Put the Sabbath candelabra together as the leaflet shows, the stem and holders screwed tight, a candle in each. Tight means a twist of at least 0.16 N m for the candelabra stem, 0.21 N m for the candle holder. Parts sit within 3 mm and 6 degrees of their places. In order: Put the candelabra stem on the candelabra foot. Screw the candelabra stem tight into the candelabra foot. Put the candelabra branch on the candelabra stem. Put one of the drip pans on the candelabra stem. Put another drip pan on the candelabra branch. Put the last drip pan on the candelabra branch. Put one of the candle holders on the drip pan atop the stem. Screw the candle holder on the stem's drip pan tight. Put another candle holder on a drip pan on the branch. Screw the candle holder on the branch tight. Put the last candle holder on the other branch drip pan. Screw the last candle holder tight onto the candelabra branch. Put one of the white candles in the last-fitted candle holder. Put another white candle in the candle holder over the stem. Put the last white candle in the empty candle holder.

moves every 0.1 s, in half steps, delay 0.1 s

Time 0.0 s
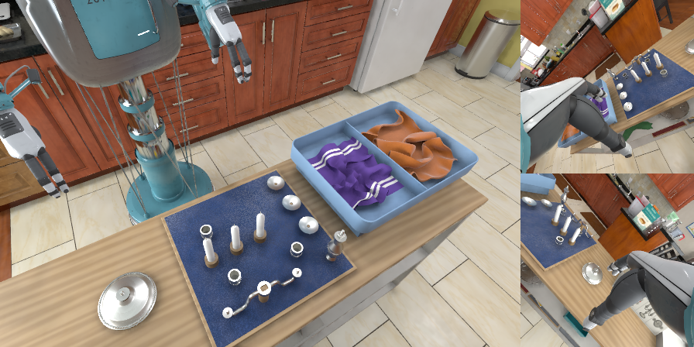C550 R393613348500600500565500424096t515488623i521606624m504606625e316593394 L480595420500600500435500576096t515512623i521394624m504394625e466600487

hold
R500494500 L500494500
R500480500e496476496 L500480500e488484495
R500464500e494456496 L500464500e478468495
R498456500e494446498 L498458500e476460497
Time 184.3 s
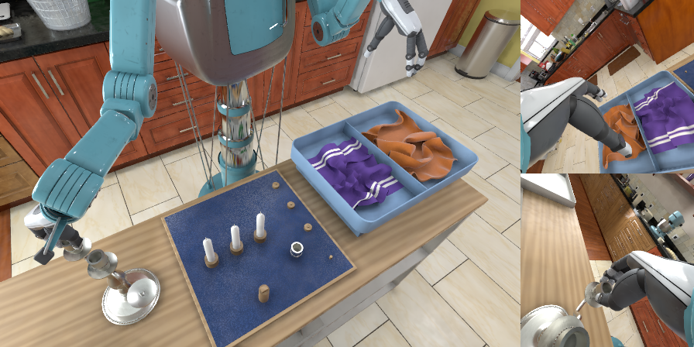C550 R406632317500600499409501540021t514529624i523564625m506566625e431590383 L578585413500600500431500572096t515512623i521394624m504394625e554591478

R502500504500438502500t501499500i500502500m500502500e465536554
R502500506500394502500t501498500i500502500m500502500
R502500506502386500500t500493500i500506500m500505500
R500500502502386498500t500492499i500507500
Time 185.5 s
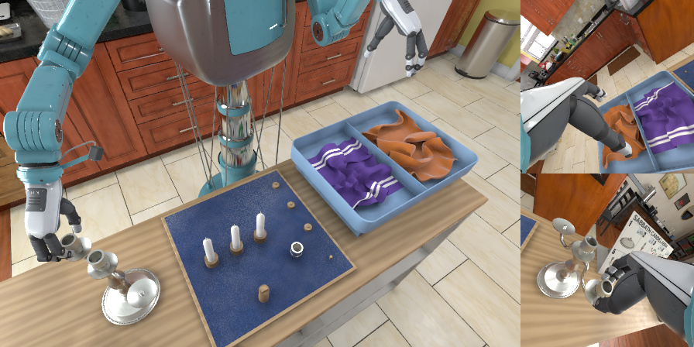C550 R406632319499600501508501400038t515520624i523573625m506573625e388582413 L578585413500600500431500572096t515512623i521394624m504394625e554592478

R498498496500406498500
R498498496500408498500t500505500i501496500m500496500
R498496496500406498500t500511500i501491500m500490500
R500496496500402498500t501505500i500499500m500498500
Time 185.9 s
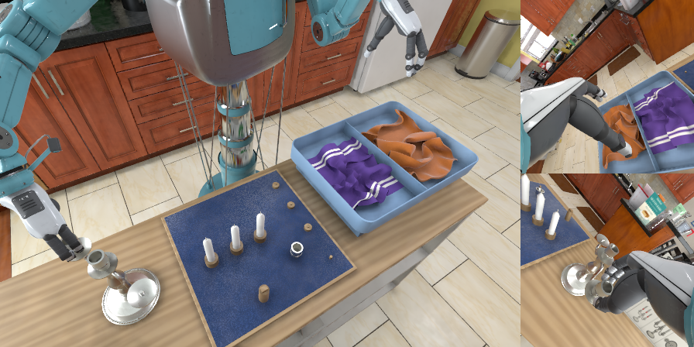C550 R405632319499600501570501429034t515522624i524571625m506571625e378567404 L578585413500600500431500572096t515512623i521394624m504394625e554592478

R500498496500396498500t502518495i499492498m500492497
R500498498500406498500t503530488i498486495m500487494
R500496498500478500500t504537483i498481494m500482493
R502498498500554502500i498484495m499483493
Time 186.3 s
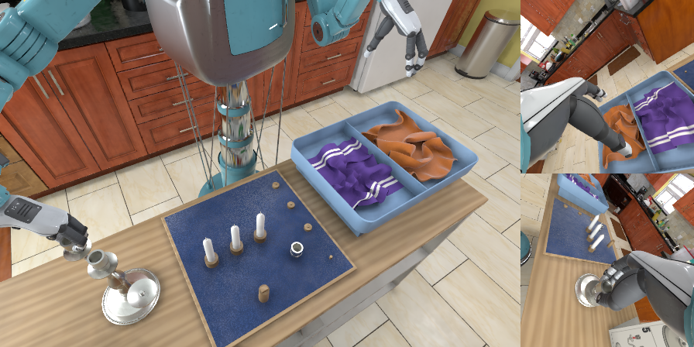C550 R405632318500600500599500486020t517531623i524565624m506566624e386565386 L578585413500600500431500572096t515512623i521394624m504394625e554592478

R500498502500592502500t503536483i497484495m499482493
R500496502498598500500m499482492
R502498500498598500500i497483494e475514578
R502498500498596500500e504546572
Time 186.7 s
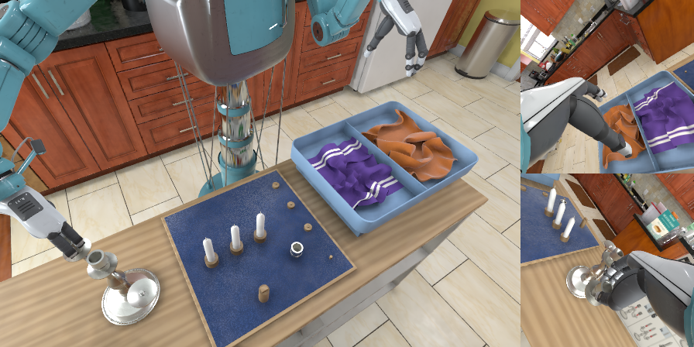C550 R405632319499600501578501437019t516531623i524565625m506566625e379566399 L578585414500600500431500572096t515512623i521394624m504394625e554592478

R502496502498596500500e530568562
R500496500498602500500
R500498500498608500500
R500496500498612500500
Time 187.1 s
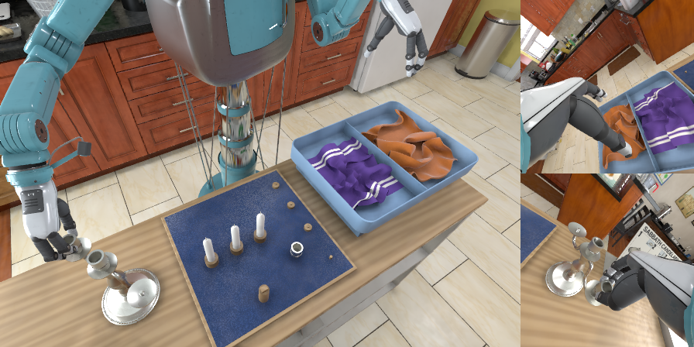C550 R406632319500600501509501400019t516531623i524564625m506566624e384578411 L578585413500600500431500572096t515512623i521394624m504394625e554592478

R500496500498614502500t503534484i498484494
R500498500498616502500
R500498500498616502500
R498498500500616502500
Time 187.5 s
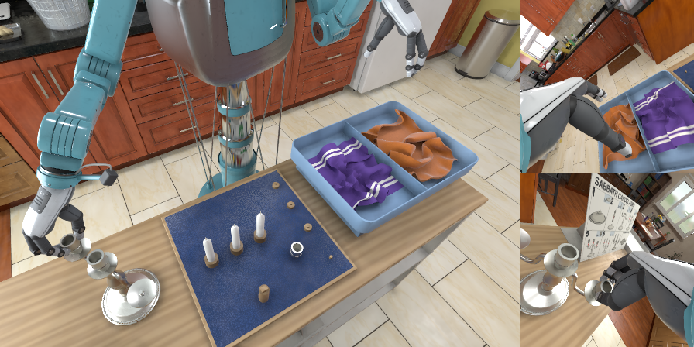C550 R406632318501600500433501426019t516531623i525564624m506566624e403593409 L578585413500600500431500572096t515512623i521394624m504394625e554592478

R498498500500616502500t503533485i496485495m499483493
R498498500500614502500
R498498500500614502500t502527489i497488496m500486494
R498498502500614502500t501511497i500495499m501495498
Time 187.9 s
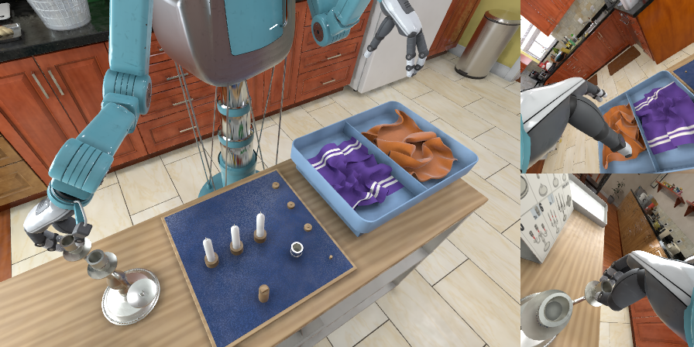C550 R406632318501600499400501500019t516531623i524565625m505565624e425595393 L578585413500600500431500572096t515512623i521394624m504394625e554592478

R500498502502602500500t500499500i501500500m501501500
R502498502502528500500t500499500i501501500m500502500e532484474
R500498502500444500500t500499500i500502500m500502500e509534548
R500498504498398502500t500499500i500502500m500502500
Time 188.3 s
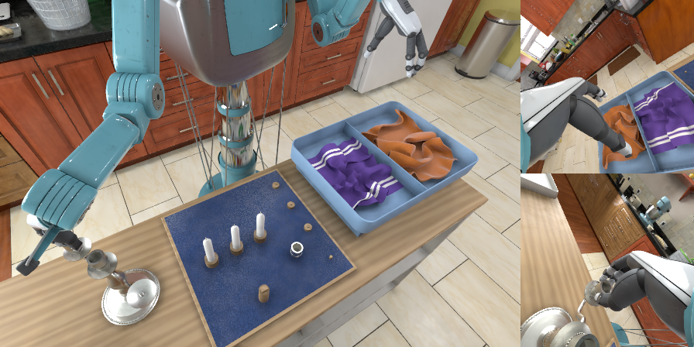C550 R406632318501600500409501541023t516529624i525566625m505568625e436588379 L578586413500600500431500572096t515512623i521394624m504394625e554592478

R500498504498386502500t499495500i500505500m500505500
R498502502500384500500t499492500i499507500m501505500
R498502500500384500500t499493500m501503500
R500500500500386500500t500496500i499502500e403500580
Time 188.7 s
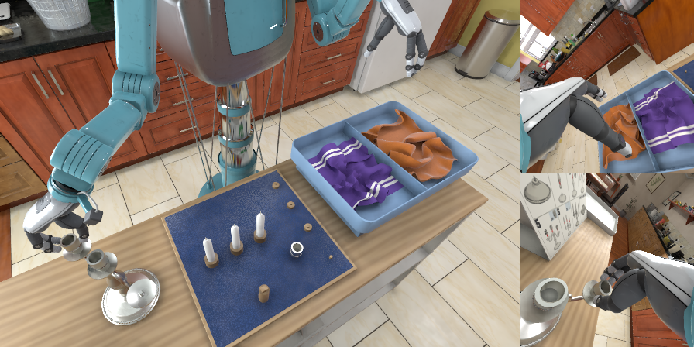C550 R406632318500600500407500462035t515523624i525572625m506573625e428598398 L578585413500600500431500572096t515512623i521394624m504394625e554592478

R500498500500386500500t500499500
R500498500500384498500
R500500500500384498500
R500500498500386496500
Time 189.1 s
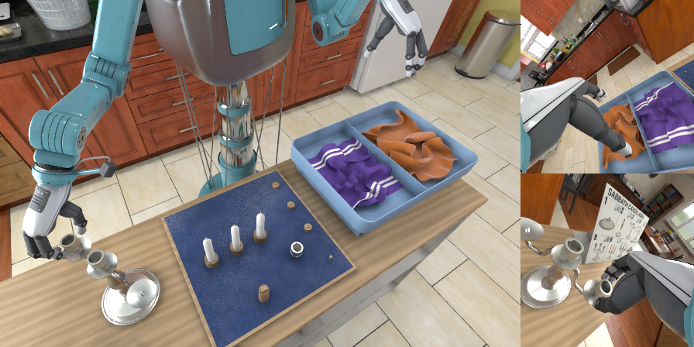C550 R405632319499600501465500406038t515520624i524573625m507573625e407595412 L578585413500600500431500572096t515512623i521394624m504394625e554591478

R500500498500386496500
R500498498500388496500
R500498500500390498500t500501500e449434449
R500498498500392498500t500507500i500494500m500494500
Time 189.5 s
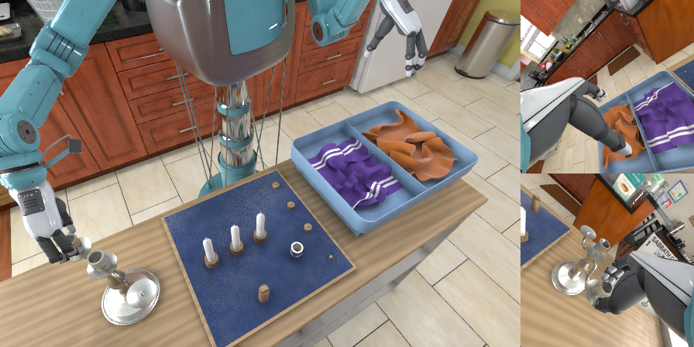C550 R405632319499600501545502411038t515520624i524573625m507573625e386580411 L578585413500600500431500572096t515512623i521394624m504394625e554591478

R500498496500392496500t500509500i500492500m500492500
R502498494500390496500t501511498i499495499m500495499
R502498496500388498500t500500501i500499500m500501500
R500496498498420498500t500497500i500497500
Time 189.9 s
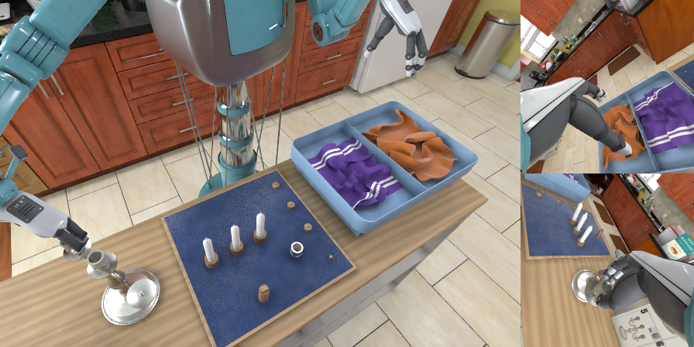C550 R405632318499600501595501470024t516528624i524566625m507567624e386571394 L578585413500600500431500572096t515512623i521394624m504394625e554592478

R498494496498464500500i500498501m500502501
Rt499499500i500497501
Rt500510498i499497499m500496499
Rt502524493i498490496m499490496
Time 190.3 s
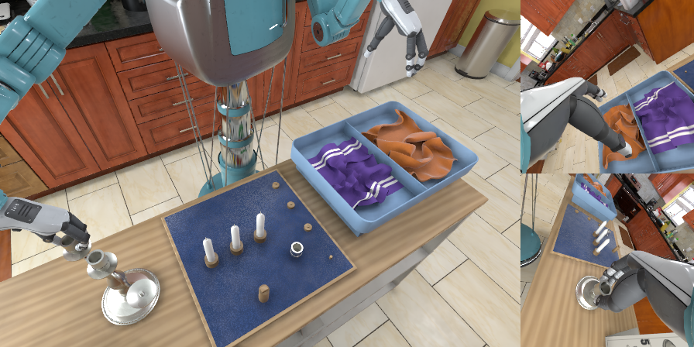C550 R405632318500600499600500496028t515525624i524566626m507569625e390567383 L578585413500600500431500572096t515512623i521394624m504394625e554592478

Rt504535485i497483493m499484493
R502500500502514500500t503527490i498485495m499489496
R502502500502556500500t503525491m500490497
R502502500500594500500t503528489i498483495m500489496
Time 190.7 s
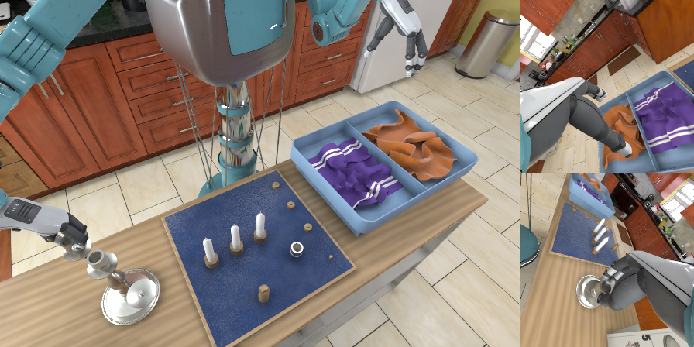C550 R405632318499600501599501487020t515530623i524565625m506565623e390567384 L578585413500600500431500572096t515512623i521394624m504394625e554592478

R500500502498608500500t504533486i497482494m500488495
R502500502498610500500t505537482i497480492m499485493e484538597
R502502502498608498500e511552583
R502502502498606498500e532560568
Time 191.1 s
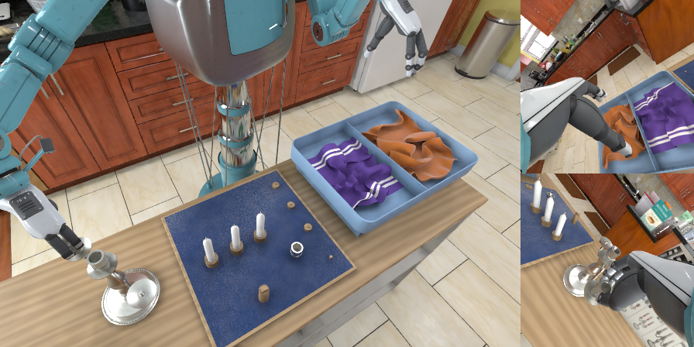C550 R405632319499600501563502422019t515531623i524564625m505564624e383574403 L578585413500600500431500572096t515512623i521394624m504394625e554592478

R502500500498608500500
R502500498498612500500e578574527
R502500498498614500500t505535484i496481493m501485494
R502500498498616500500t505534484i496482493m501486494
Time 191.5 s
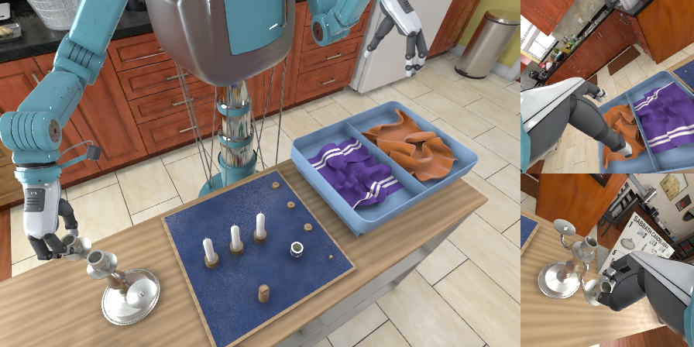C550 R406632319500600501489501401018t515531623i525564625m505565624e393587414 L578585414500600500431500572096t515512623i521394624m504394625e554592478

R502500498500616500500t505532485
R502500498500616500500t505531487i496483494m500487495
R502502498500614502500t504530487
R502502500500614502500i497484494m500488495e591494416
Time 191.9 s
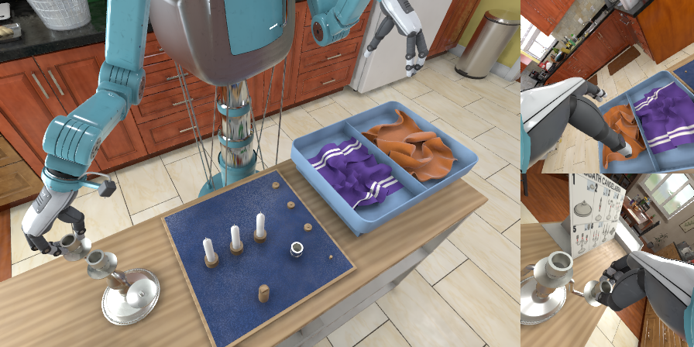C550 R406632318501600500426501433019t515531623i525564625m506565624e417598407 L578585413500600500431500572096t515512623i521394624m504394625e554591478

R502500500502616502500t504529488
R500500500502616500500t503523491i498487496m500490496
R500500500500614500500t501509498i498495499m500496499
R500500500500602502500t500499500i499501500m500501500e566436404
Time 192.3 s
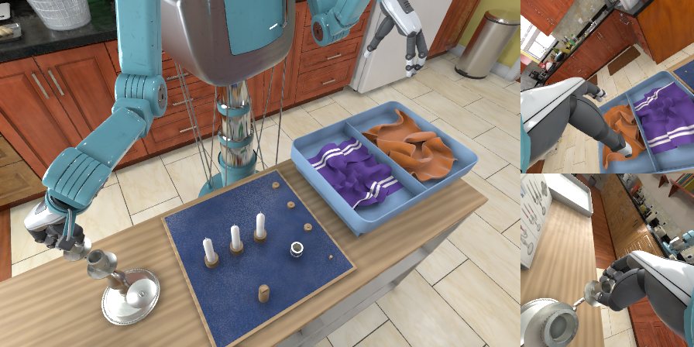C550 R406632318501600500402501521019t515531623i525565625m506565624e434594388 L578585413500600500431500572096t515512623i521394624m504394625e554591478

R502500500502528502500t500499500i499501500e562474466
R502502502502444500500t500499500i500502500m500502500
R500500504500398500500t500498500i500502500m500502500
R498500502498386500500t500494500i500505500m500505500e454562605
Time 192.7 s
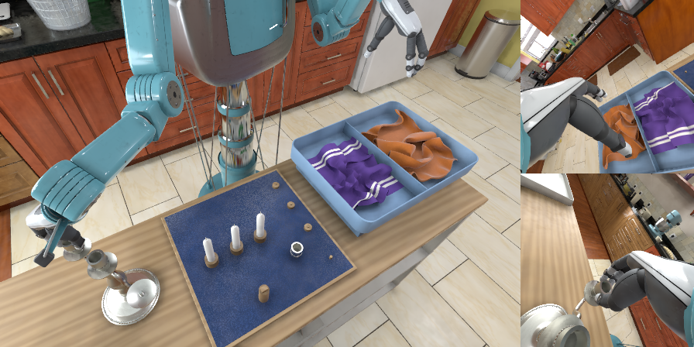C550 R406632318501600500403501524025t515528624i524567625m505567624e445590381 L578586413500600500431500572096t515512623i521394624m504394625e554592478

R498500500498384500500t500492500i500507500m500508501
R500500500500384500500t500494500i500505500m501505501
R502500500500384500500i500501500m501501501e409516582
R500500500498386500500
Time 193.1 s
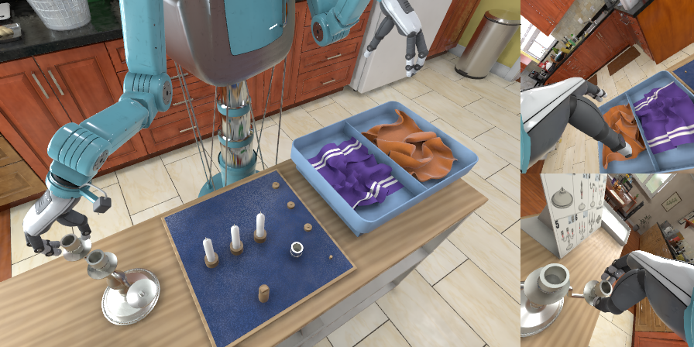C550 R406632318500600501417500444038t515521624i524574625m506574625e433600401 L578585413500600500431500572096t515512623i521394624m504394625e554592478

R498498500498386498500m500499500
R498498500500386498500
R500498500500386498500
R500500500500386498500
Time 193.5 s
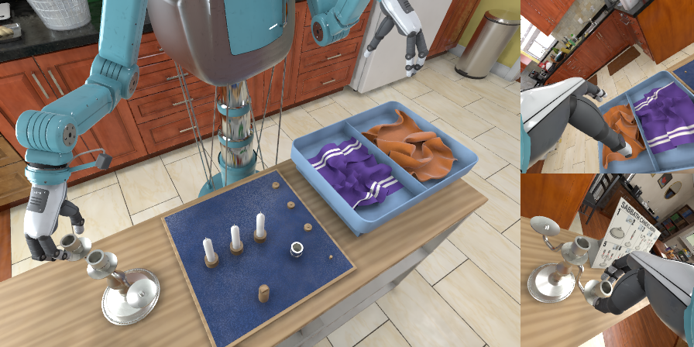C550 R406632319499600501485501401037t515520624i524573625m506573625e410597413 L578585413500600500431500572096t515512623i521394624m504394625e554592478

R498498498500386496500e406432472
R498498498500386496500t500501501i500498500m500498500
R498498496500386496500t500507501i500492500m500492500
R500498498500386498500t500508500i500495500m500496500
